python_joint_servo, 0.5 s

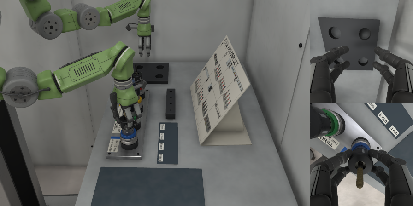R joints -18 -36 88 53 48 -131 117, 428 -83 124, 1 0 -100, 63 -78 0, 30, tips 19 -25 146, 18 21 146, -18 22 146, -18 -25 146. L joints 39 13 61 23 139 120 7, 484 522 118, -1 0 -100, 6 100 0, 51, tips 18 34 147, 18 -34 147, -18 -34 147, -18 34 146. Torso joints 809. Base. Camera 532 -1003 812, 0 83 -55, 100 -1 -3
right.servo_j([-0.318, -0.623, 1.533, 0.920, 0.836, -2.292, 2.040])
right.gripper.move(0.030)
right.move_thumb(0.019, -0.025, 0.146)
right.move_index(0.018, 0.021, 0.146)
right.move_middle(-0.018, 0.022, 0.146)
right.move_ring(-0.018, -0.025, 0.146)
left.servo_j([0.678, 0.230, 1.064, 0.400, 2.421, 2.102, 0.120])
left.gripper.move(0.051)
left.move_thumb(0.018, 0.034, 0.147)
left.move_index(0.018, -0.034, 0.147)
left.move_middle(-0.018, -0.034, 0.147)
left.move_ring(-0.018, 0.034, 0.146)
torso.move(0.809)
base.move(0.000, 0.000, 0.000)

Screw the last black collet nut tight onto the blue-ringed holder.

right.servo_j([-0.316, -0.603, 1.493, 0.956, 0.865, -2.333, 1.698])
right.gripper.move(0.039)
right.move_thumb(0.019, -0.030, 0.146)
right.move_index(0.018, 0.028, 0.146)
right.move_middle(-0.018, 0.028, 0.146)
right.move_ring(-0.018, -0.030, 0.146)
left.move_ring(-0.018, 0.034, 0.147)
